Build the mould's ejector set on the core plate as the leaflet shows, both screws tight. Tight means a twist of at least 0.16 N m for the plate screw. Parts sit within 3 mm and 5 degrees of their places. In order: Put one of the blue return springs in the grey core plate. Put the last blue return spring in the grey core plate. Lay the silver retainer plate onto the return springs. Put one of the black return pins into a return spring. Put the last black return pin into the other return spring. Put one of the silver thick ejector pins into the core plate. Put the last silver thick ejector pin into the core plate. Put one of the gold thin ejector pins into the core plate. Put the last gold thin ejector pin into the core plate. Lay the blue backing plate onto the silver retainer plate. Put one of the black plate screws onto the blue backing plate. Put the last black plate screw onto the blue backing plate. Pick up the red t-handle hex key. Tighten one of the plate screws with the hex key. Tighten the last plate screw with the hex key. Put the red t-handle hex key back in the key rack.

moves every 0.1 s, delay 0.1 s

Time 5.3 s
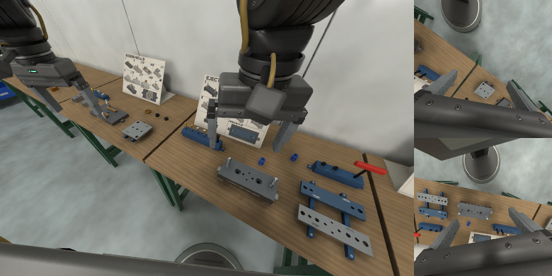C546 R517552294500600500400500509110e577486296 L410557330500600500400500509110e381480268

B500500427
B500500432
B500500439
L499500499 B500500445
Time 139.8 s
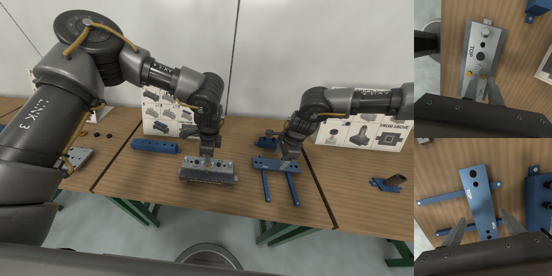C546 R580630340500600500514500599076e619531303 L501616333500600500514500599021e445520329

hold
L500496500500500500505
L500492500500500500503
L499484500
L497477499
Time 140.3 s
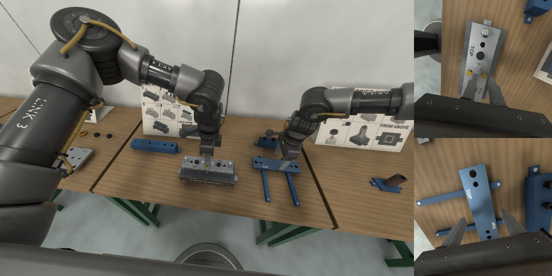C546 R580630340500600500514500599076e619531303 L501615333500600500514500599025e445519328

L492469500
L483465501499500500503
L470466502e468475489
L458471502500500500505
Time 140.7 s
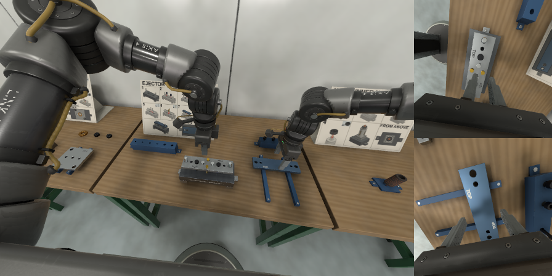C546 R580630340500600500514500599076e619531303 L496603334500600500514500599027e440512326

L450478503
L449482503
L450484503
L450483503500500501503e454489483
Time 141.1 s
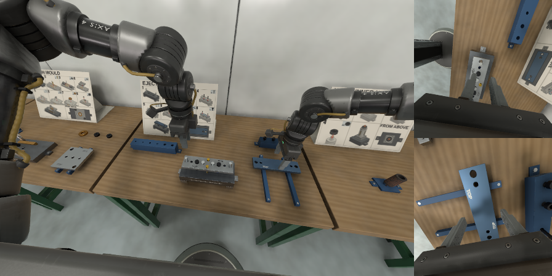C546 R580630340500600500514500599076e619531303 L478594335501600500514499599029e423505321

L451484502
L450484501
L449485501
L449485502499500500503e460492474
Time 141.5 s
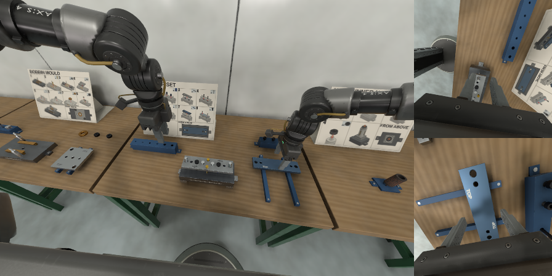C546 R580630340500600500514500599076e619531303 L458588336500600501514499599032e404502314

L448486502
L449485502e465493472
L451486502e471491471
L456485503500500501503
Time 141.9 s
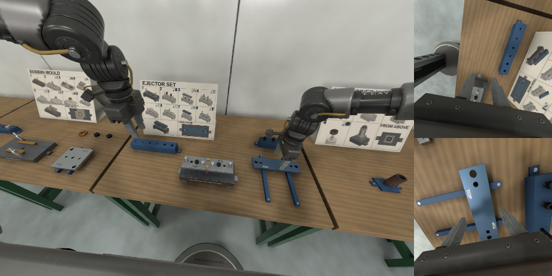C546 R580630340500600500514500599076e619532303 L438582336501600500515500599035e389500304

L463487502e482494478
L471489501
L480493501
L487496501
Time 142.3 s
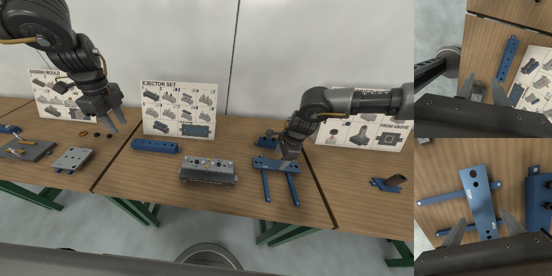C546 R580630340500600500514500599076e619531303 L425577337500600500515500599038e381498295

hold
L498500500500500500505
hold
hold
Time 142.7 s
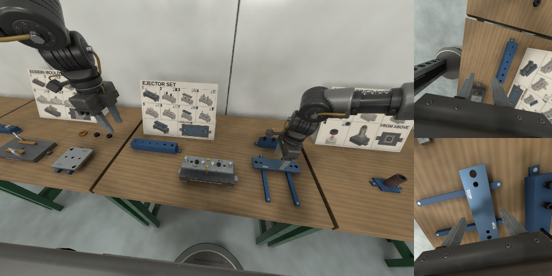C546 R580630340500600500514500599076e619531303 L422577337500600500515500599038e379498294

hold
L500500500500500500497
hold
hold
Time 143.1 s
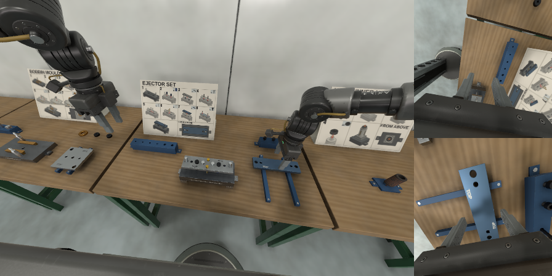C546 R580630340500600500514500599076e619531303 L422577337500600500515500599040e379498294

R500502500500500500503
R500505500500500500497
R500509500
R500512500500500500496
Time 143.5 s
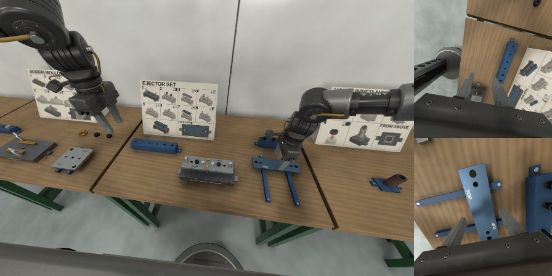C546 R580631340500600500514500599073e619532303 L422577337500600500515500599040e379498294

R499515500
R499515500
R499516499
R500514500500500500497
